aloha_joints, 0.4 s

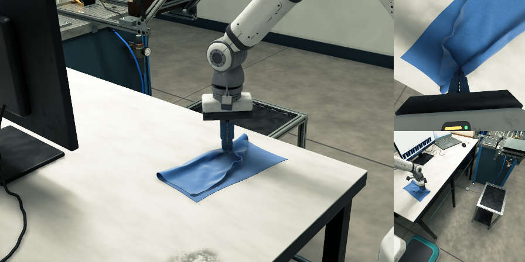R joints -6 36 102 1 41 -128, 597 54 19, 0 1 -100, 73 68 0, 2. Torso joints 503. Camera -68 900 616, 59 -66 -46, -76 -65 -3
[-0.097, 0.629, 1.788, 0.010, 0.723, -2.233, 0.02, 0.503]

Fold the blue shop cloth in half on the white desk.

[-0.093, 0.598, 1.795, 0.010, 0.748, -2.236, 0.02, 0.503]
